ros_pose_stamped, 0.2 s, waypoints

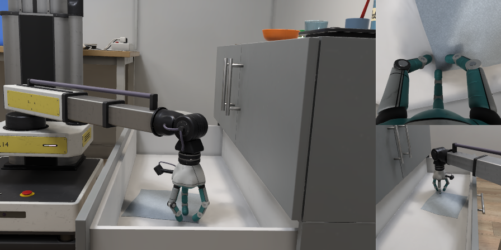R 528 593 326, 0 0 -100, -58 81 0, 32, tips 0 -24 147, 21 12 146, -21 12 146. Camera 1516 519 765, -98 7 -19, 6 100 4
pose: {position: {x: 0.5281, y: 0.5926, z: 0.3255}, orientation: {x: 0.305, y: -0.952, z: 0.002, w: 0.001}}
gripper: {position: 0.0320}
thumb: {thumb_x: 0.0000, thumb_y: -0.0237, thumb_z: 0.1466}
index: {index_x: 0.0209, index_y: 0.0120, index_z: 0.1461}
middle: {middle_x: -0.0210, middle_y: 0.0120, middle_z: 0.1465}

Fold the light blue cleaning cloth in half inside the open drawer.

pose: {position: {x: 0.5281, y: 0.5927, z: 0.3225}, orientation: {x: 0.305, y: -0.952, z: 0.002, w: 0.001}}
gripper: {position: 0.0321}
thumb: {thumb_x: 0.0000, thumb_y: -0.0239, thumb_z: 0.1467}
index: {index_x: 0.0212, index_y: 0.0122, index_z: 0.1462}
middle: {middle_x: -0.0213, middle_y: 0.0122, middle_z: 0.1466}
